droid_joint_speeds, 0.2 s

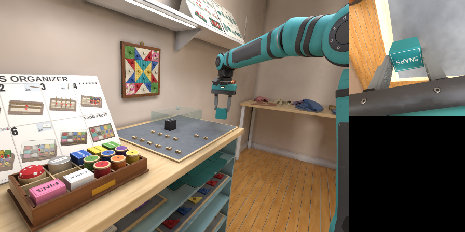R joints 61 7 90 0 83 41, 387 -581 976, -1 -1 -100, 98 -20 0, 49. Camera 365 355 1136, 27 -94 -22, -96 -28 4

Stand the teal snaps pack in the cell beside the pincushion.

[-0.27, -0.16, 0.18, 0.01, -0.01, -0.08, 0.60]
